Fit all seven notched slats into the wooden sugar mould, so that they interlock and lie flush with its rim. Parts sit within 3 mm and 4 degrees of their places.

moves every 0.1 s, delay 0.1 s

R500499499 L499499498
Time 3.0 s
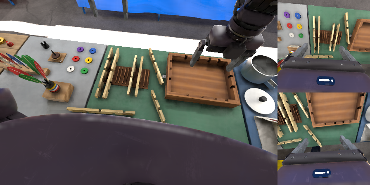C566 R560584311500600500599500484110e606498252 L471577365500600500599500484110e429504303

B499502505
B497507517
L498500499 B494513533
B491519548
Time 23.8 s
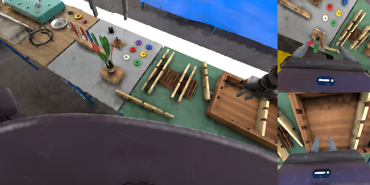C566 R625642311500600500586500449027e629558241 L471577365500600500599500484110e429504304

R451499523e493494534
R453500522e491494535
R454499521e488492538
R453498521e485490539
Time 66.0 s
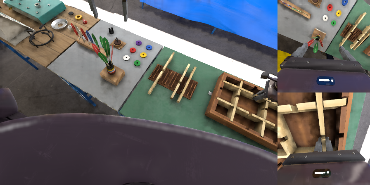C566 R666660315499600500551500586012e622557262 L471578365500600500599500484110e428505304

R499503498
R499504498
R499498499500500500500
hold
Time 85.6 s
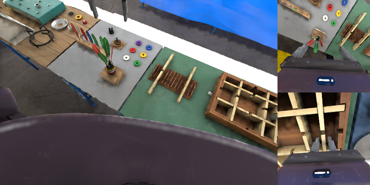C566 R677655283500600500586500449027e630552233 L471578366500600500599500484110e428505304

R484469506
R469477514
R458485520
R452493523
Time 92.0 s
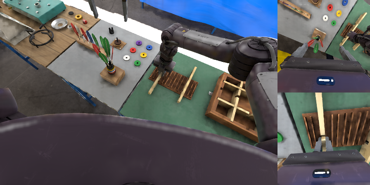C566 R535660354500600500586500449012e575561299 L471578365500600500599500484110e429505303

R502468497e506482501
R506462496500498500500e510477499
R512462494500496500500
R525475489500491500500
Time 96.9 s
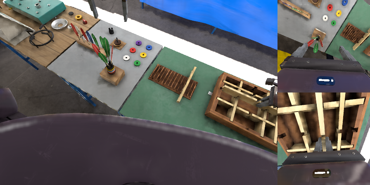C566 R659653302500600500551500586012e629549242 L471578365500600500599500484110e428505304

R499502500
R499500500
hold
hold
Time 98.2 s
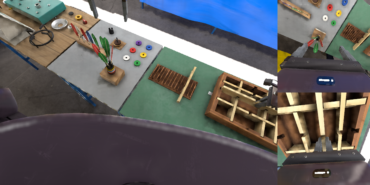C566 R659654302500600500551500586012e629550242 L471578365500600500599500484110e428505304

R497501499
R497502500
R498502499
R499502498
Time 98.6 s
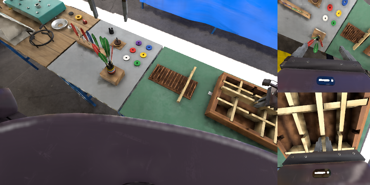C566 R658655303500600500551500586012e629550243 L471578365500600500599500484110e428505304

R499502498
R499502499
R498502500
R498502500
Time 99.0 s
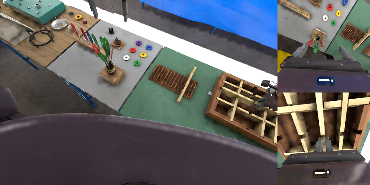C566 R658657302500600500551500586012e629551244 L471578365500600500599500484110e428505304

R498501499
R499501499
R499502499
R499502499
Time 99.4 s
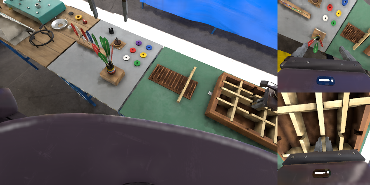C566 R658659303500600500551500586012e629551244 L471578365500600500599500484110e428505304

R499502499
R499502499
R499502499
R499501499
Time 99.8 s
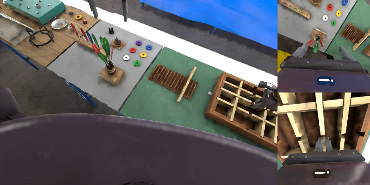C566 R658660303500600500551500586012e629552245 L471578365500600500599500484110e428505304

R499501499
hold
hold
hold
R499499499
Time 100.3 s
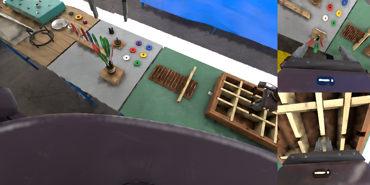C566 R659661303500600500551500586012e629552245 L471578366500600500599500484110e428505304

hold
hold
hold
R499498499
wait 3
R498499499500500500516
hold
hold
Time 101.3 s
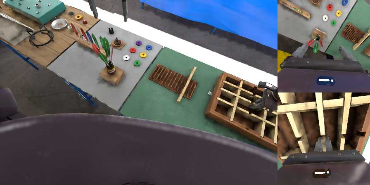C566 R658661303500600500551500586012e629552245 L471578365500600500599500484110e428505304

hold
hold
hold
R499498499
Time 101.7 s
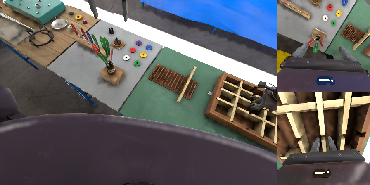C566 R658660303500600500551500586028e629552245 L471578365500600500599500484110e428505304

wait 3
R500496499
R500491498
R499482497
R498475497
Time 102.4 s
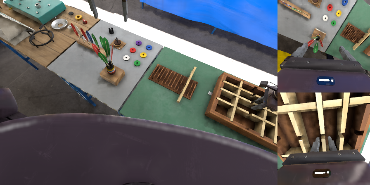C566 R659657302500600500551500586028e629551243 L471578365500600500599500484110e428505304

R494470500500504500500
R488469504500510500500
R477479509500514500500
R468492512500517500500
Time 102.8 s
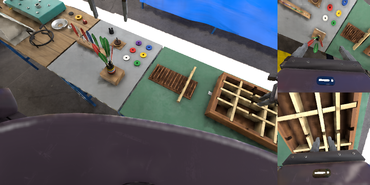C566 R653645305500600500562500579028e630548239 L471578366500600500599500484110e428505304

R464498513500518500500
R463500513499518500500
R463500514500518500500
R463499514500518500500e496498515
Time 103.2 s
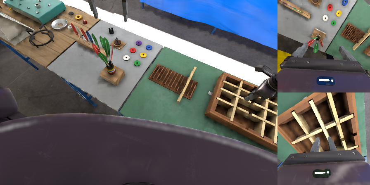C566 R638645311500600500581500558028e630549242 L471578365500600500599500484110e428505304

R463499513500518500500e496498518
R464499513500518500500e495501518
R463499511500518501500e495501517
R462497511500518501500
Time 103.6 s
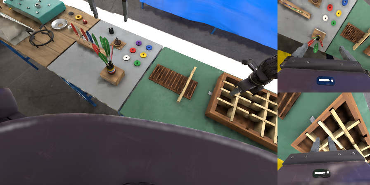C566 R622645317500600500594500534028e628548248 L471578365500600500599500484110e428505304

R463497512500519500500
R465499513500518500500
R465499512500518500500
R464499511500518500500
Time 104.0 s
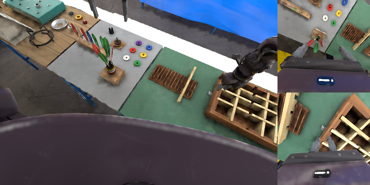C566 R606645322500600500600500506028e625549256 L471578365500600500599500484110e428505304

R463500511500518500500
R463500511500518500500e488502523
R463499512501518500500e486501526
R463497513501518500500
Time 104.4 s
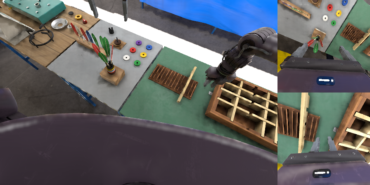C566 R590645328500600500598500478028e621551265 L471578365500600500599500484110e428505304

R463498512500518500500
R466500511500517500500
R471503510500514500500
R478508507500511501500
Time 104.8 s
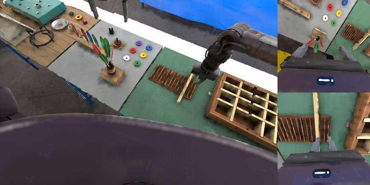C566 R575646333500600500589499454028e614554275 L471579365500600500599500484110e428505304

R487509504501506501500
R494508501501502500500
R498504499
hold
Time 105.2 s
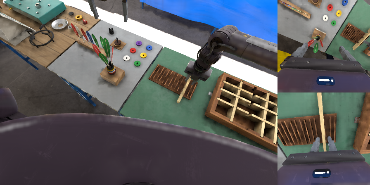C566 R571650334500600500586500449028e612556277 L471579365500600500599500484110e428505303

hold
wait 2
R500500499
hold
hold
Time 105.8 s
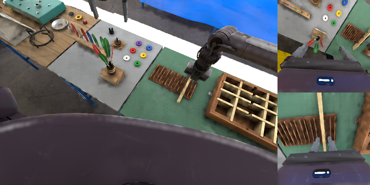C566 R572650334500600500586500449028e612556277 L471579365500600500599500484110e428505304

hold
R500503500
R499508500
R499514498e494504507
R500518497
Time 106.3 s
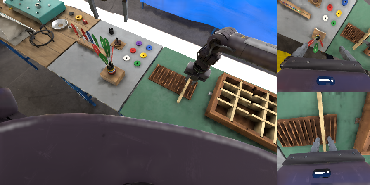C566 R572652335500600500586500449028e611557278 L471579365500600500599500484110e428505304

R499518499500500500500
R499518499
R499515500
R500510499
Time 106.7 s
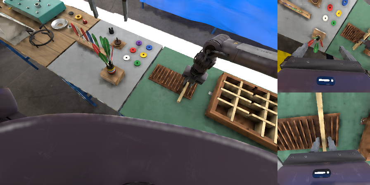C566 R572660334500600500586500449028e609560279 L471578365500600500599500484110e428505303

R500504499
hold
hold
R499499499500500500472
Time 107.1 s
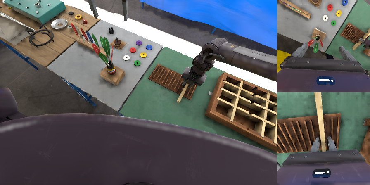C566 R572662335500600500586500449028e609561279 L471578365500600500599500484110e428505303

hold
hold
hold
hold
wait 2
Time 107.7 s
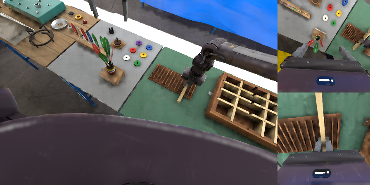C566 R572662335500600500586500449011e609561279 L471578365500600500599500484110e428505303

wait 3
R500494498
R500487498
R501478499
R502470499
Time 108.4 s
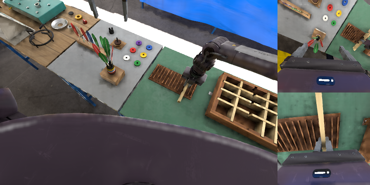C566 R572659334500600500586500449011e610559278 L471578365500600500599500484110e428505303

R503463498
R508461496e507482494
R520472490e512485487
R531486483e517491478
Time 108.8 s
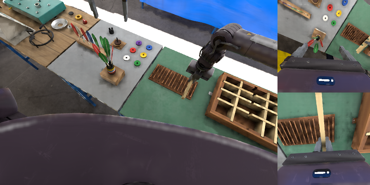C566 R575644333500600500586500449011e615552273 L471579365500600500599500484110e428505303

R537496480
R539499482
R540501481
R539500481
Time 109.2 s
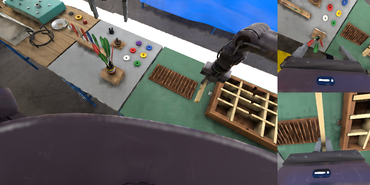C566 R592642326500600500586500449011e623551261 L471578365500600500599500484110e428505304

R538498480
R538497479
R538498480
R539500481
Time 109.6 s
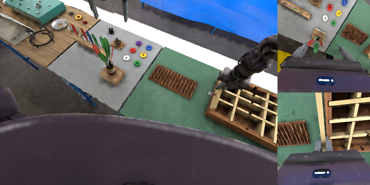C566 R610642317500600500586500449011e628551248 L471578365500600500599500484110e428505304

R540499481
R540497481
R538497481
R537498481
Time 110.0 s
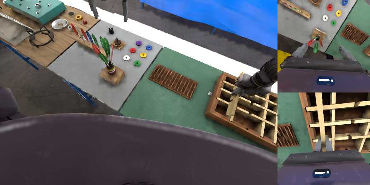C566 R628642309499600500586500449011e630550238 L471578365500600500599500484110e428505304

R537498481
R537499482
R532504484
R525509488
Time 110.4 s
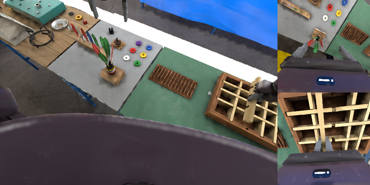C566 R645642302499600500586500449011e631551233 L471578365500600500599500484110e428505304

R514511492
R504509496
R499504498
R498500499
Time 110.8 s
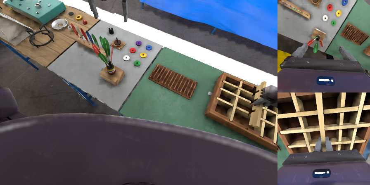C566 R650647299500600500586500449011e630551233 L471579366500600500599500484110e428505304

hold
hold
hold
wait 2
R498498499
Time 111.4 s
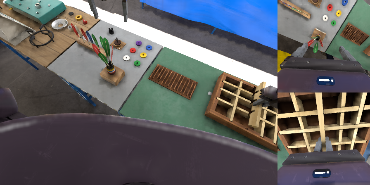C566 R650647299500600500586500449011e631551233 L471579365500600500599500484110e428505304

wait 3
R499500499
R499502498
R499504497
R499505498
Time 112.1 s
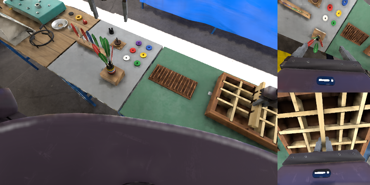C566 R650648299500600500586500449011e631552233 L471579365500600500599500484110e428505304

R499505499e500499506
R499504499e500498507
R498503500
R498504499
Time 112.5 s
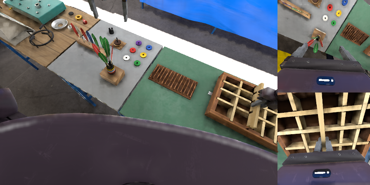C566 R650650299500600500586500449011e631551234 L471578365500600500599500484110e428505304

R498504499
R499504499
R499504499
R498504499
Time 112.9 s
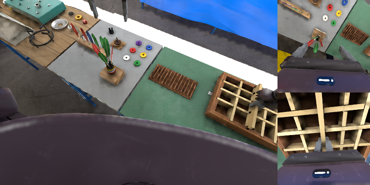C566 R650653299500600500586500449011e630551235 L471578366500600500599500484110e428505304

R498503499
hold
hold
hold
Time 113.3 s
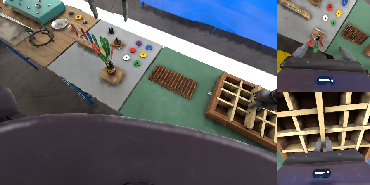C566 R650654299500600500586500449011e630552235 L471578365500600500599500484110e428505304

R499499499
R499501499
R499502498
R499503498
R500503498
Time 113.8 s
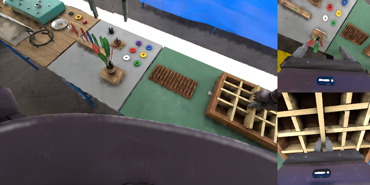C566 R650656298500600500586500449011e630552235 L471578365500600500599500484110e428505304

R500502499
R499502499
R498503499
R498502499
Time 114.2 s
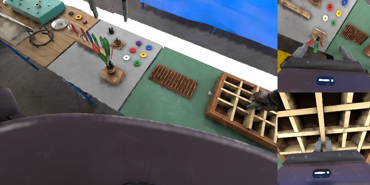C566 R650658298500600500586500449011e630553236 L471578365500600500599500484110e428505304

R499502500
R499502500
R499501500
R499501500
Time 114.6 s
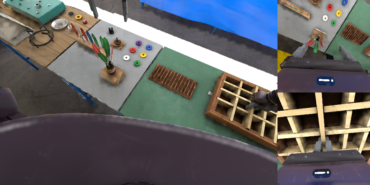C566 R650659299500600500586500449011e630553237 L471578365500600500599500484110e428505304

R499502499
R499502499
R499502499
R499502499
